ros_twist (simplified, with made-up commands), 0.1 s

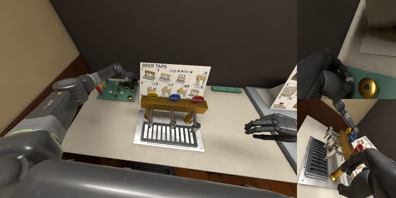R 252 -387 221, 14 38 -91, 31 86 40, 26, tips 15 26 124, 24 67 126, 7 68 126, -10 40 66, -21 39 60. L 649 200 26, 0 0 -100, -71 71 0, 3, tips 15 -34 124, 16 -59 125, 7 -44 67, -10 -41 60, -21 -40 54. Base. Head 7 52. Camera 78 7 618, 60 7 -80, 12 -99 0

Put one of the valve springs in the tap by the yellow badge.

right_twist: {linear: {x: 0.000, y: 0.000, z: 0.000}, angular: {x: 0.00, y: 0.00, z: 0.00}}
right_gripper: {position: 0.026}
right_thumb: {thumb_x: 0.000, thumb_y: 0.000, thumb_z: 0.000}
right_index: {index_x: 0.000, index_y: 0.000, index_z: 0.000}
right_middle: {middle_x: 0.000, middle_y: 0.000, middle_z: 0.000}
right_ring: {ring_x: 0.000, ring_y: 0.000, ring_z: 0.000}
right_little: {little_x: 0.000, little_y: 0.000, little_z: 0.000}
left_twist: {linear: {x: 0.001, y: 0.000, z: 0.017}, angular: {x: 0.00, y: 0.00, z: 0.00}}
left_gripper: {position: 0.000}
left_thumb: {thumb_x: 0.000, thumb_y: 0.000, thumb_z: 0.000}
left_index: {index_x: 0.000, index_y: 0.000, index_z: 0.000}
left_middle: {middle_x: 0.000, middle_y: 0.000, middle_z: 0.000}
left_ring: {ring_x: 0.000, ring_y: 0.000, ring_z: 0.000}
left_little: {little_x: 0.000, little_y: 0.000, little_z: 0.000}
cmd_vel: {linear: {x: 0.000, y: 0.000}, angular: {z: 0.00}}
head: {pan: 0.00, tilt: 0.00}
